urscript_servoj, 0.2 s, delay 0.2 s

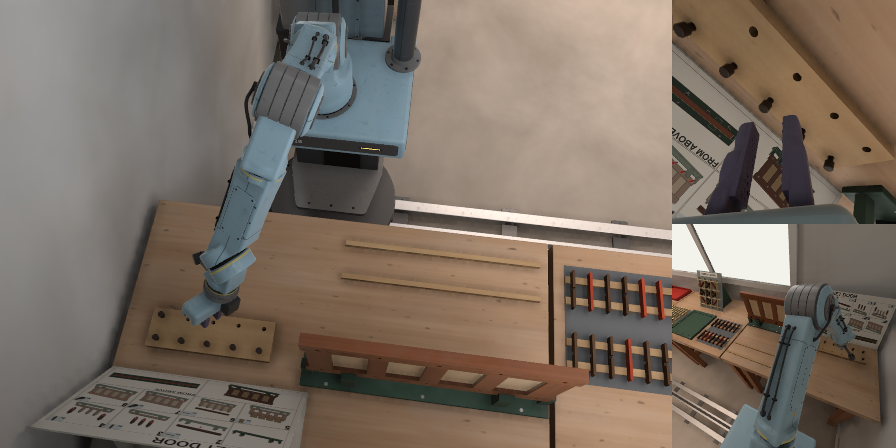R joints -4 49 -21 102 21 12 -86, 639 -140 81, 34 -24 -91, -73 55 -41, 21. Torso joints 592. Base. Camera 940 180 1287, -40 -8 -91, -14 99 -2
servoj([-0.0752, 0.8525, -0.3699, 1.7799, 0.3729, 0.2041, -1.5030])
rq_move(179)
set_torso([0.592])
set_base([0.000, 0.000, 0.0000])

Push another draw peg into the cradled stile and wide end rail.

servoj([0.1271, 0.9389, -0.3776, 1.4825, 0.2146, 0.7731, -1.6904])
